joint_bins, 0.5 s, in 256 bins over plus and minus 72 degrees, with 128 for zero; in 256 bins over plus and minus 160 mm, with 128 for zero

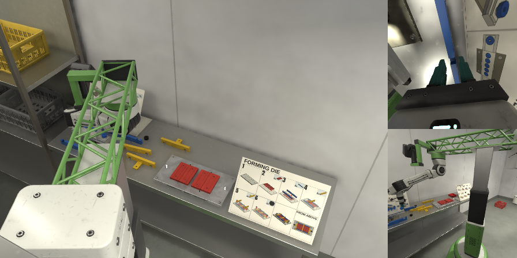R joints -64 71 106 78 -74 -71 97, 798 164 54, 0 0 -100, 89 -46 0, 32. Torso joints 602. Base. Camera -844 -316 1475, 76 1 -65, 0 -100 -1

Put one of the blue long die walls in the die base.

129 125 129 124 130 130 130 86 128 128 128 128
